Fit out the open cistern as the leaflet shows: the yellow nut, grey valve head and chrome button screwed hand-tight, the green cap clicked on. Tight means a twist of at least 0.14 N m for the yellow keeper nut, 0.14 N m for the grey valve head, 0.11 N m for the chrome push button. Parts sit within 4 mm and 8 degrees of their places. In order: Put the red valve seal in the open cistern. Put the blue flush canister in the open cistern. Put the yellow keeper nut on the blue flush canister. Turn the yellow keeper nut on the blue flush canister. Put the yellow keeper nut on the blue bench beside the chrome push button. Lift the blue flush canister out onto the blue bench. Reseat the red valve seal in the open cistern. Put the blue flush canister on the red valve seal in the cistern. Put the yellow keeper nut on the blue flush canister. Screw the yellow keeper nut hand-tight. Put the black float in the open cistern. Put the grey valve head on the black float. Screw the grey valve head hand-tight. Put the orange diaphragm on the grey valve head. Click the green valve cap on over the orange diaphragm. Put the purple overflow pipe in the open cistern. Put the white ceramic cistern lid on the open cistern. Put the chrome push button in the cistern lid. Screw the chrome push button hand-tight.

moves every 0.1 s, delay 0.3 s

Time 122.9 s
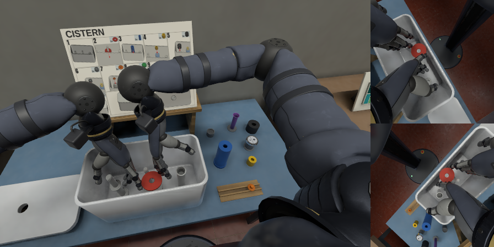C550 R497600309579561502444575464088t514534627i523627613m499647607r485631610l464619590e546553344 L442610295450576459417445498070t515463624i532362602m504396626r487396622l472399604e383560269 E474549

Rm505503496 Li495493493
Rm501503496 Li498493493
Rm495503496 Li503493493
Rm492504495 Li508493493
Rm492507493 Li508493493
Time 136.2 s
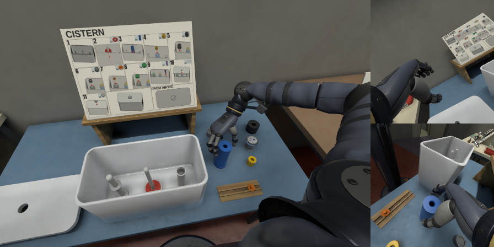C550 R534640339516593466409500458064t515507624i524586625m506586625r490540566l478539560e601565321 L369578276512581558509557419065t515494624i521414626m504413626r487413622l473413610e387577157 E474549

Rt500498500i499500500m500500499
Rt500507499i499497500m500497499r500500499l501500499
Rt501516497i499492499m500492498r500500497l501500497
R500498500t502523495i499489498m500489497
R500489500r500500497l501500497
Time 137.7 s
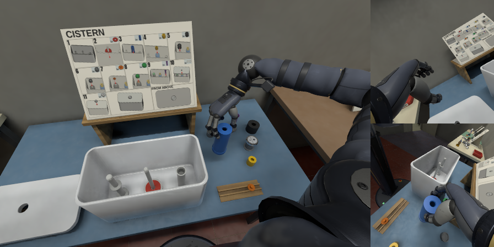C550 R529616341514595470406503467043t515517624i524574625m507576625r490540558l479540552e605559318 L369578276512581558509557419065t515494624i521414626m504413626r487413622l473413610e387577157 E474549

R489488505501505499500
R477477511503510498500r499501499
R465467515505515497500
R456462517507520495500e482488518
R451459516507522494500e476484522
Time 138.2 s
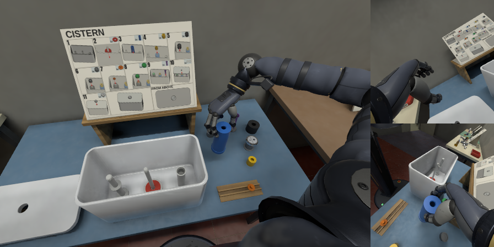C550 R526612342513595471404504472043t515517624i524574625m507576625r490541557l478541551e603558320 L369578276512581558508557419065t515494624i521414626m504413626r487413622l473413610e387577157 E474549

R449459511506522494500e470481523
R449461504505522494500
R449463496504523494500
R450467484501524497500
R453472474500524500500
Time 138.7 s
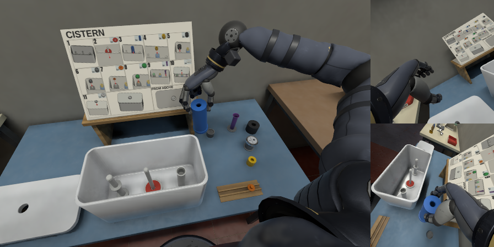C550 R501592350513596476402515509043t515517624i524574625m507576625r490542556l478541551e589550331 L369578276512581558509557419065t515494624i521414626m504413626r487413622l473413610e387578157 E474549

R460481464499523503500e479480507
R466489457498522506500
R473499453498521509500
R479507451499520511500
R484516452499518511500
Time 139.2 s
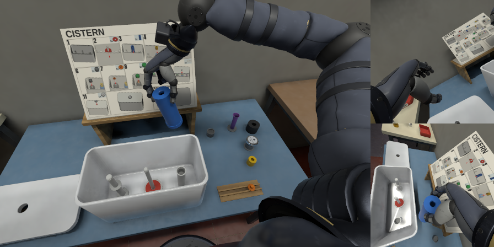C550 R476578337504596474414517549042t515517624i524573625m507576625r490542556l478541551e575539337 L369578276512581558508557419065t515494624i521414626m504413626r487413622l473413610e387577157 E474549

R488522456499516510500
R493526467499511508500
R497526480500507506500
R499517492e494507503
hold
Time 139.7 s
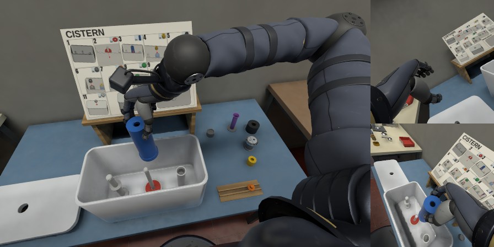C550 R466585313478594475432503574042t515517624i524573625m507576625r490542556l478541551e567540340 L369578276512581558509557419065t515494624i521414626m504413626r487413622l473413610e387577157 E474549

hold
hold
R500505500
R500511500499500499500
R500515500 L500500500
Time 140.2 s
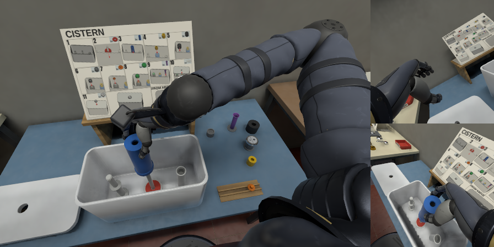C550 R465590310473593476435501576042t515517624i524573625m507576625r490542556l478541551e565542341 L369578276512581558509557419065t515494624i521414626m504413626r487413622l473413610e387577157 E474549

R500517500
R500521499
R500525499
R501529500
R501532500e497518502
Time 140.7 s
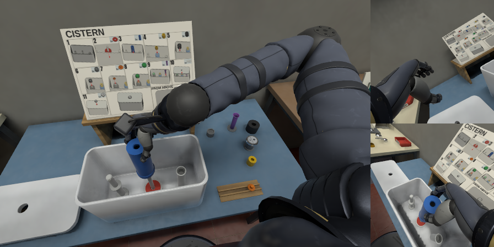C550 R465597310474594476436502576042t515517624i524573625m507576625r490542556l478541551e564548341 L369578276512581558508557419065t515494624i521414626m504413626r487413622l473413610e387577157 E474549

R500534500
R500534500
R500534500
R501532500
R501529500
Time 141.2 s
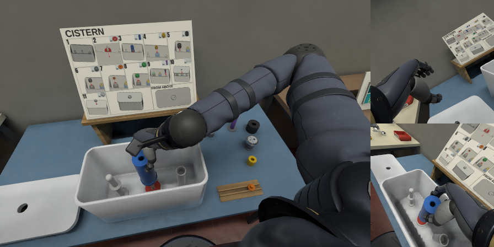C550 R465614309474594476435502576042t515517624i524573625m507576625r490542556l478541551e563559342 L369578276512581558509557419065t515494624i521414626m504413626r487413622l473413610e387577157 E474549

R501525499e498513498
R500520499e496510498
R500516500
R500509500
hold
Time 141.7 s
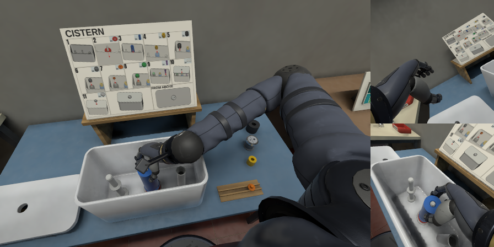C550 R465630309474594476435502576042t515517624i524573625m507576625r490542556l478541551e563569341 L369578276512581558508557419065t515494624i521414626m504413626r487413622l473413610e387577157 E474549

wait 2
Rt501512498i499494499m499494499
R500500500t499500500i500500501m500499500
R501499500t500499500i500502500m500501500
R500496500t500498500i500503500m500503500
R500484500t500497500i500504499m500504500
R500469500t500493500i500509500m500507500r500499502l500499501
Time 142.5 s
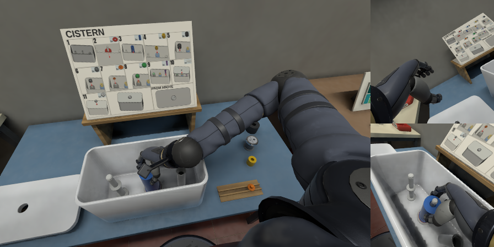C550 R465633309474594476435502576045t515515624i525574626m507576625r490542556l478541551e563570340 L369578276512581558509557419065t515494624i521414626m504413626r487413622l473413610e387578157 E474549

R500457502501499499500i500509500m500507500r501497503l500499504e500469504
R501452506502497497500i499506500m500504500r500499506l500499503e502458504
R504454519504491494500t500499500r500500504l501499505
R508460531506485491500r500500503l501499504
R515469537508481490500r500500502l501499504
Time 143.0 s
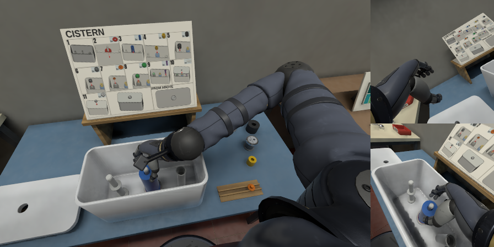C550 R465618310475594476435502576061t515508624i525584626m507585625r490540559l478540554e563558342 L369578276512581558508557419065t515494624i521414626m504413626r487413622l473413610e387577157 E474549

R521479538509479490500r500500502l500500502
R529489537511478492500r500500502
R535495534512478493500r500500502l500500501
R541501531512479495500
R546506527511479497500
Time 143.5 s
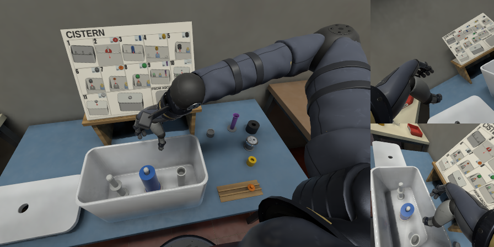C550 R473602327497599486415505553062t515508624i524586626m507585625r490540564l479539559e576542337 L369579276512581558509557419065t515494624i521414626m504413626r487413622l473413610e387578156 E474549

R550511523510480498500
R551514519509481499500
R551517514507482501500
R551519511506483502500
R552520508505484501500
